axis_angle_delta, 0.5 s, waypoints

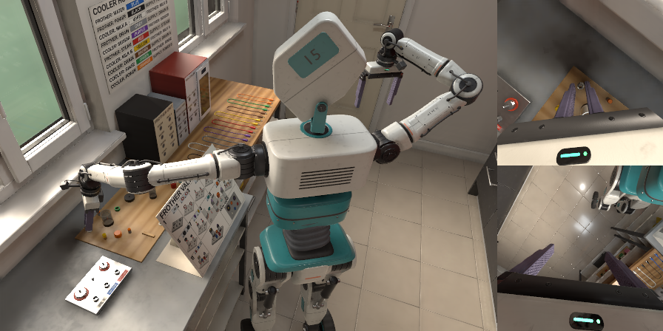R 329 -345 417, 0 0 -100, 0 100 0, 128. L 209 809 45, -7 26 -96, 97 26 0, 24. Base. Camera -815 407 1156, 74 -16 -65, -19 -98 3

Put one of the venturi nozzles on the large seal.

right position: 0.0 0.0 0.0
left position: 0.0 0.0 -1.6; rotation: 0.08 -0.08 -0.99 0.5; gripper: 2.4
